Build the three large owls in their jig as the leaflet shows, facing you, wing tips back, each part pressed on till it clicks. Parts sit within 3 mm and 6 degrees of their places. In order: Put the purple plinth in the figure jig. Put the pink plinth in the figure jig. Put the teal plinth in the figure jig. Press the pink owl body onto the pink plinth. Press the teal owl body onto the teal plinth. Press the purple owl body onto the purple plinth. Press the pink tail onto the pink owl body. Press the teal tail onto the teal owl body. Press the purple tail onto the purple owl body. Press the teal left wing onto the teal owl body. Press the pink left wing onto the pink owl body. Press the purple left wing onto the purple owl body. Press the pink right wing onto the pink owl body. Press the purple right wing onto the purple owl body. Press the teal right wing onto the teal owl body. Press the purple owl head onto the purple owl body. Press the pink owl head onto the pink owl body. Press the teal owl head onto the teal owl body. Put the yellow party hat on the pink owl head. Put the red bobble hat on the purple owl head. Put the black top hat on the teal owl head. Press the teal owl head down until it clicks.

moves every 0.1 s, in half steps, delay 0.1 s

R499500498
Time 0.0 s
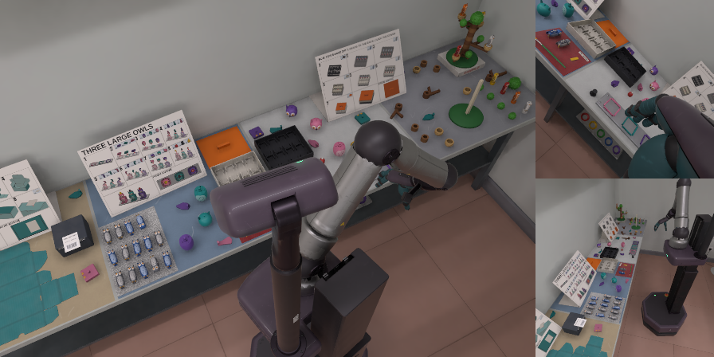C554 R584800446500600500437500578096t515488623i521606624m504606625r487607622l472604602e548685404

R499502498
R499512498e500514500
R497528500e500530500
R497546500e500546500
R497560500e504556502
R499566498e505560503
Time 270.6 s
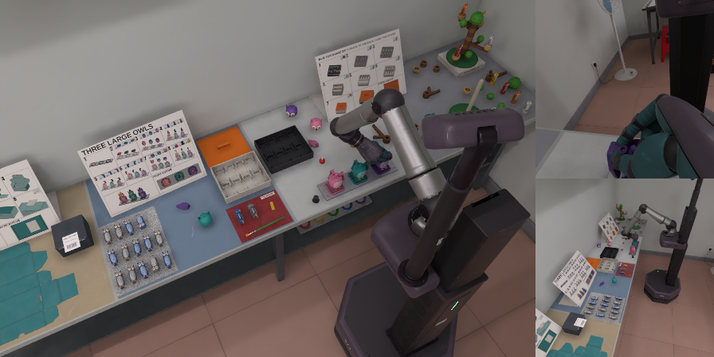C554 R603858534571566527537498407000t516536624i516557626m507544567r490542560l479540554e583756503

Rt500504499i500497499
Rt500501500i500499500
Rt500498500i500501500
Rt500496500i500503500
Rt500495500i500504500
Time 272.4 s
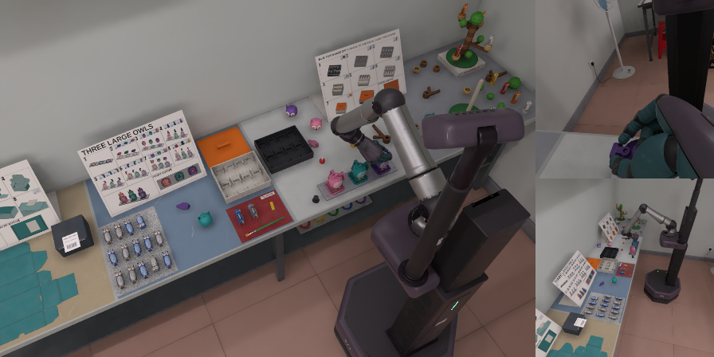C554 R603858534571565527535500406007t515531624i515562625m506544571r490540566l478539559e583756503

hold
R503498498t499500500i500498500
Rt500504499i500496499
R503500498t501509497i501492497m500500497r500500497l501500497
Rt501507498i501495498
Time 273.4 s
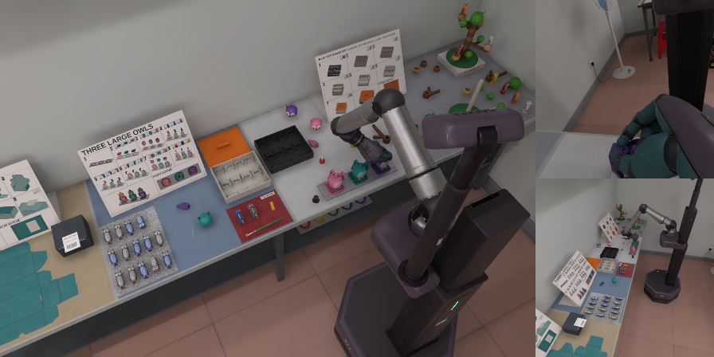C554 R603858534572565527535500406000t516536624i517557624m506544569r490540561l479539555e583756503

Rt500508497i500494498m500500497l501501498
R503504500500500500500t500509497i501492497m500500497r500501498l501501498
Rt500511497i501491497m500500497r500501498l500501498
Rm500500497
Rm500501498r499501499
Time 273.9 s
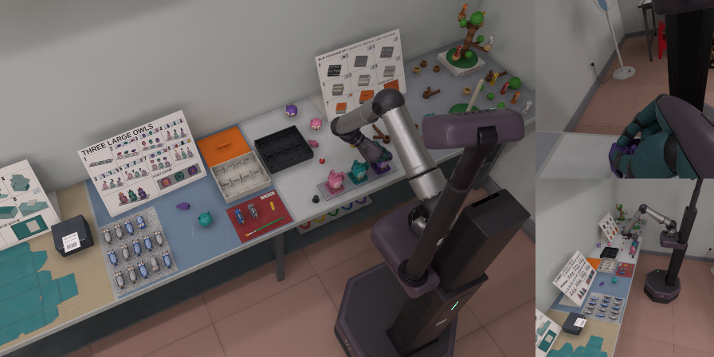C554 R603858534572564527535500406000t516537624i516557624m506544564r490541557l479541552e583756503

R502502499t500507498i501494498m500500499
Rt500501499i500498499m500500501r500500501
R502498499t500498500i500501500
R502494499t500498500i500502500
R503490498t500498500
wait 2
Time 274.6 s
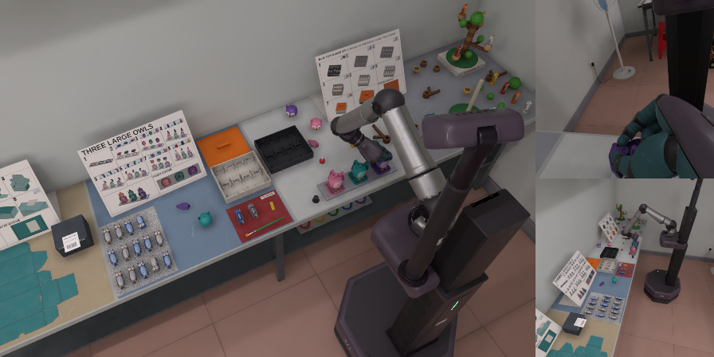C554 R603858534572564527535500406001t516535624i516559624m506545564r490541558l478541552e583756503

hold
Rt500499500m500499503r500500502l501499502
Rt499498500i499502500m500498504r500498503l501497503
R502498499t499497501i499503501m500500503r500499506l500499505
R502482499i499503501m500498504l500499504
R502458499t500498500m500499504
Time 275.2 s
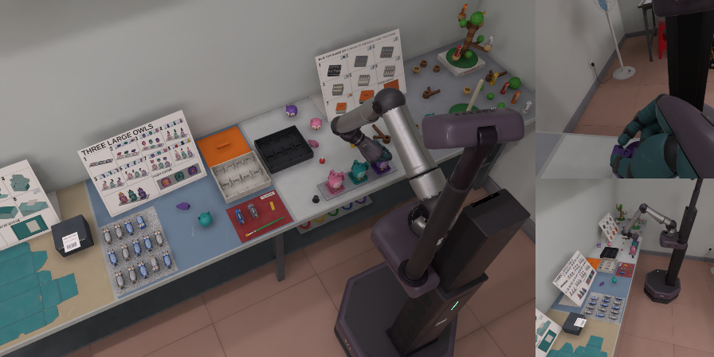C554 R604857534572564527535500406004t515533624i516561625m507543568r490540561l479539555e583755503

R502428499t500499500i500501500m500499504r500500502l500500502
R502406499r500500502l500500502
R502406499m500501502
R503420500
R503448500
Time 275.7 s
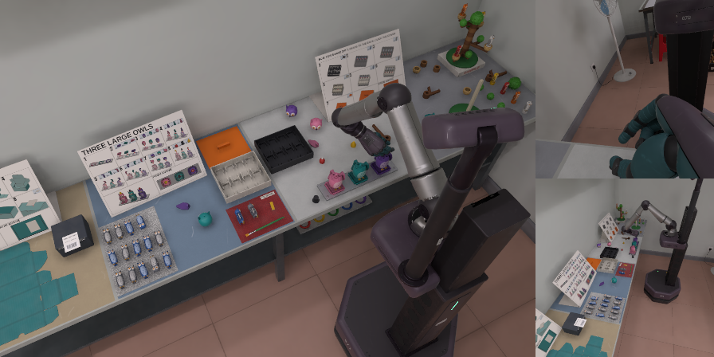C554 R603844534571565527535500406007t515530625i515563625m507542572r490540566l479539559e585746498

R503472500m500501501
hold
R502496499
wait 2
B500501500
B500510500
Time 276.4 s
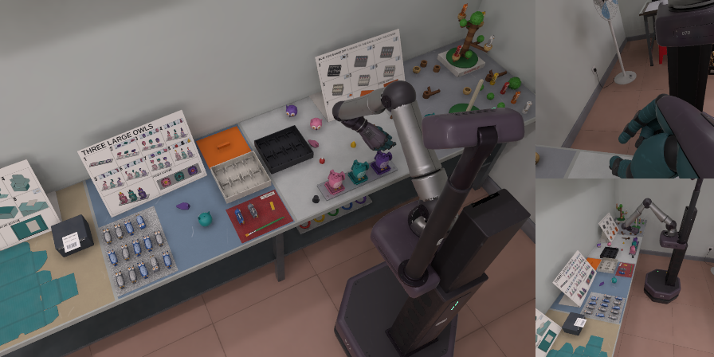C554 R604837534572564527535500406008t515530625i515563625m507544574r490540566l479539559e587742496

B500525500
B500540500
B501552500
B501558501
B500560500
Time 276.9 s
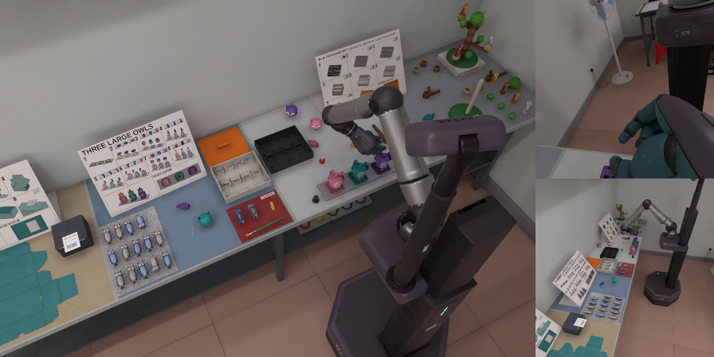C554 R591837528572565527535500406008t515530625i515563625m507544574r490540566l479539559e573742490

B500556500
B500549500
B500537501
B500522500
hold
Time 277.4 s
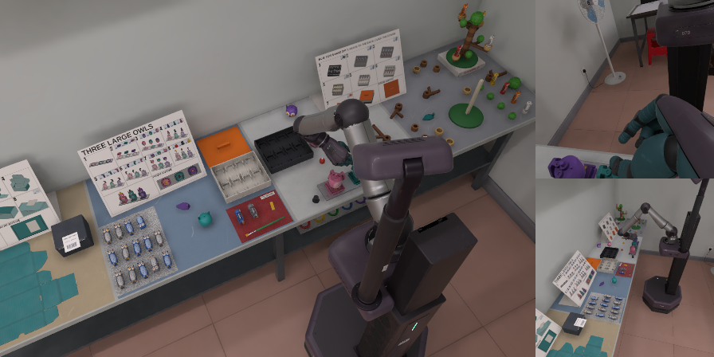C554 R565837516572564527535500406008t515530625i515563625m507544574r490540566l479539559e549742478

hold
hold
hold
hold
hold
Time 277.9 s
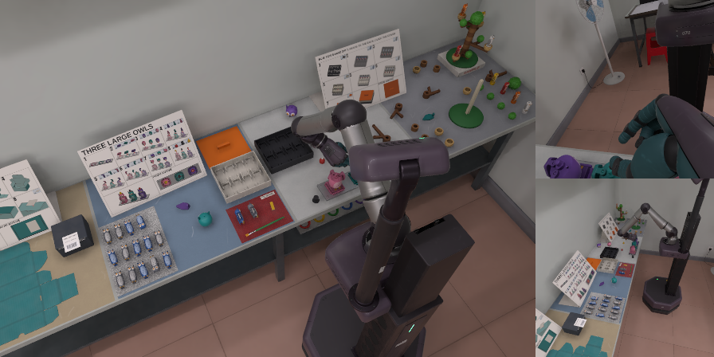C554 R564837516572564527535500406008t515530625i515563625m507544574r490540566l479539559e547742477

hold
R499498506507510505500
R494498512516520510500
R489498522528534519500
R486498527536546525500
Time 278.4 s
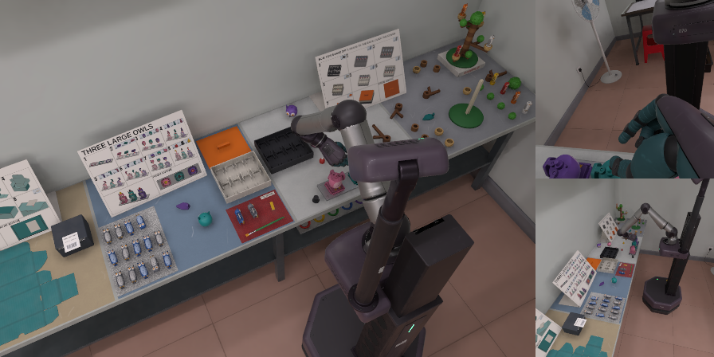C554 R563837517571565526531504405008t515530625i515563625m507544574r490540566l479539559e548742478

R483496534541554532500
R483496536541560536500
R481496541541562539500
R481496541540564540500
R481496541536566543500
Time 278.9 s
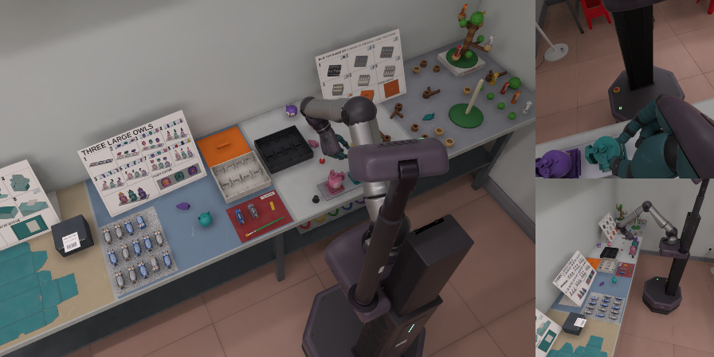C554 R559837523565574519492532406008t515530625i515563625m507544574r490540566l479539559e555739478

R481494541535566544500
R482494542533566545500
R481494543530566545500
R481496543528568544500
R481496543523570545500
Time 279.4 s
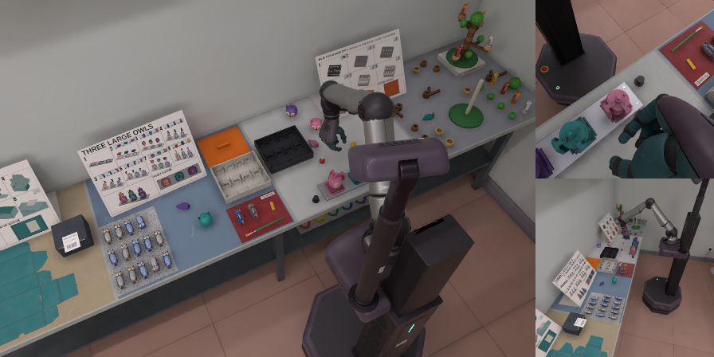C554 R555837531548587512441542431008t515530625i515563625m507544574r490540566l479539559e567734476

R479496545520572545500
R479498545516572543500
R479500547514574540500
R478502546511576540500
R477504549509578537500
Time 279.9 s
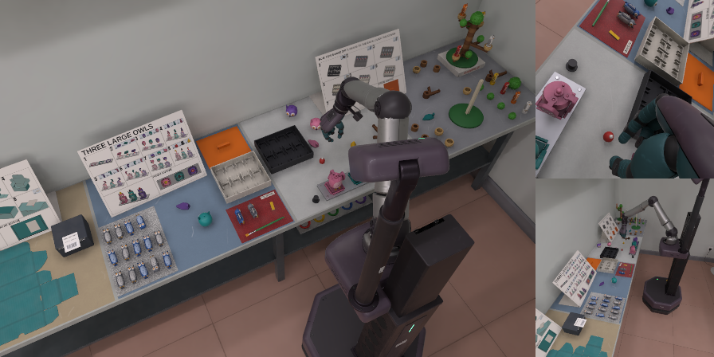C554 R549837542522597506405523481008t515530625i515563625m507544574r490540566l479539559e579733475

R475508548506578533500
R473512550502580529500
R473518550500582523500
R472526548499584518500e482508509
R472534548498584514500
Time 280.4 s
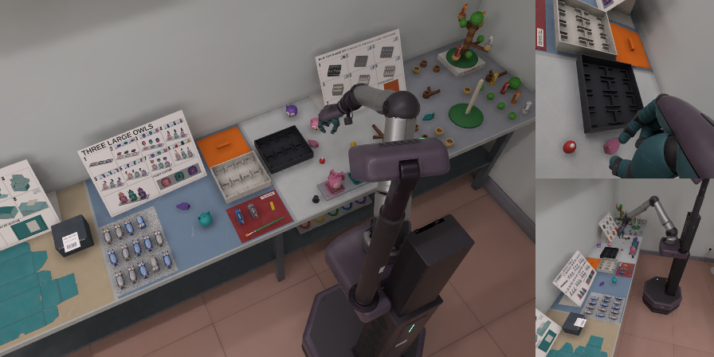C554 R543839552504600501407503536008t515530625i515563625m507544574r490540566l479539559e582734476

R469548548499584508500
R470562546498582504500
R473582540500572500500
R476598531500560497500
R483598521502540496500
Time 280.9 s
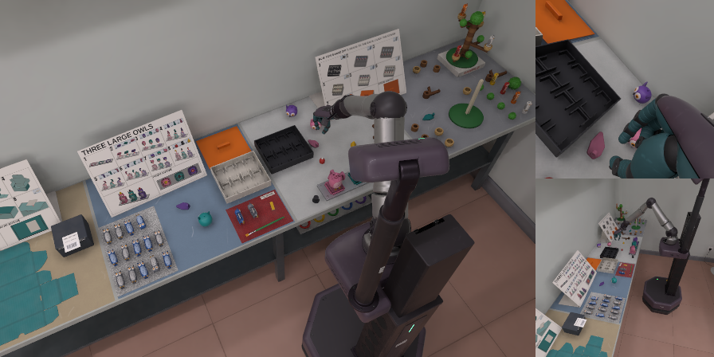C554 R537848561498600499437499578008t515530625i515563625m507544574r490540566l479539559e574737479

R490586510502524496500
R497556502
R499530498
hold
R500502497500500500500
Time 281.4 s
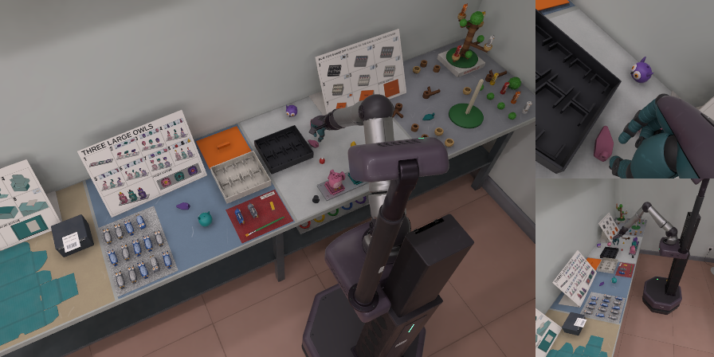C554 R535864564500600500453500588008t515530625i515563625m507544574r490540566l479539559e569746486

hold
hold
R499514498
R496530498
R498536497
R499532498
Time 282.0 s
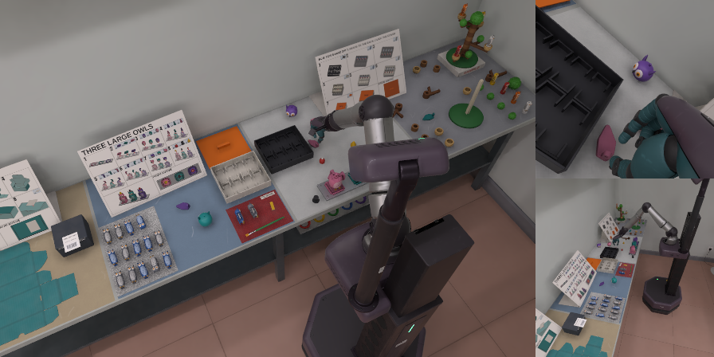C554 R535866564500600500453500588008t515530625i515563625m507544574r490540566l479539559e569747487

R502526499
R502522499
R502522499
R500522497
hold
